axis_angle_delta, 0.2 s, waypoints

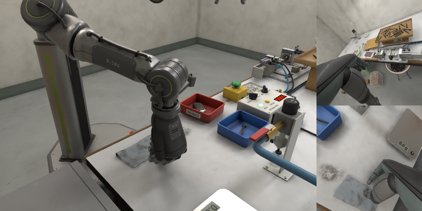R 418 -622 32, -47 48 -74, 52 -52 -67, 5, tips 18 39 148, 18 73 149, 7 52 88, -11 48 75, -26 47 68. L 729 265 303, 0 0 -100, -100 0 0, 114, tips 18 13 147, 25 -124 148, 5 -124 149, -15 -125 145, -33 -123 122. Camera 469 -1178 487, -7 87 -49, 100 8 -1

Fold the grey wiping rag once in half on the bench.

right position: 0.5 -0.6 2.8; rotation: -0.74 -0.67 0.00 7.0; gripper: 0.5; thumb: 0.0 0.0 0.0; index: 0.0 0.0 0.1; middle: 0.0 0.0 0.0; ring: 0.0 0.0 0.2; little: 0.0 0.0 0.1
left position: 0.0 0.0 0.0
